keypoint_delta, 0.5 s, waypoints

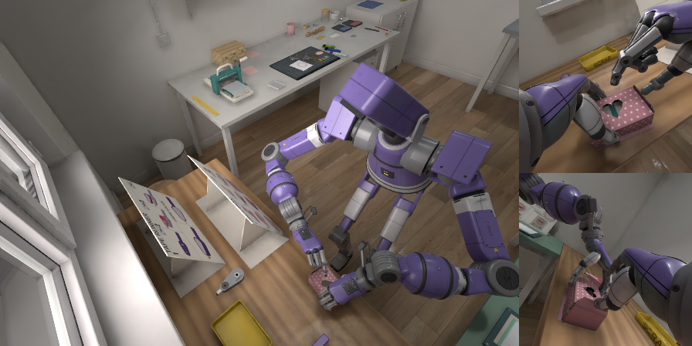R 124 913 416, 22 75 -62, 25 -66 -71, 32, tips 15 15 124, 15 80 125, 6 44 74, -10 41 66. L 157 961 361, -16 96 24, 87 2 49, 71, tips 15 -2 124, 21 -89 125, 4 -89 125, -13 -89 122. Base. Camera 1001, -6 73 69, 100 9 0

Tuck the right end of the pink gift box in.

R490491507480523552488537532t500499500i500500501m500500501r500499500 L500500501488499492512500506t501486500i500507500m500504500r500502500 B500500500
